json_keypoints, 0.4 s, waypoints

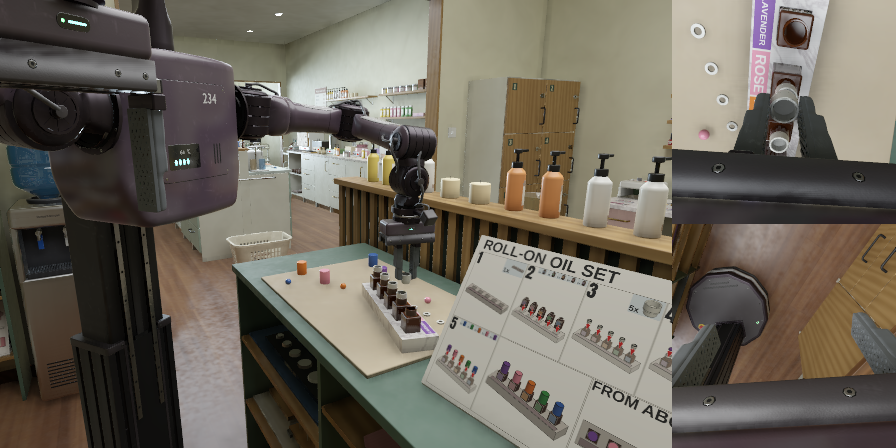R 403 -400 426, 0 0 -100, 0 -100 0, 110. L 414 315 151, 0 0 -100, -77 -63 0, 23. Base. Camera 666 -571 478, -42 88 -23, 90 43 -1
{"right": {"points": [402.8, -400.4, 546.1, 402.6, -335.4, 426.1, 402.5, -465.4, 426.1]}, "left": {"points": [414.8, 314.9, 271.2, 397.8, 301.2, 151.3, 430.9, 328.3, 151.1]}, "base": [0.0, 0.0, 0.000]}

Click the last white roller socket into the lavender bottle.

{"right": {"points": [402.8, -401.7, 545.8, 402.7, -336.6, 425.9, 402.6, -466.6, 425.8]}, "left": {"points": [439.8, 271.7, 262.6, 426.9, 261.6, 142.6, 453.6, 281.6, 142.7]}}
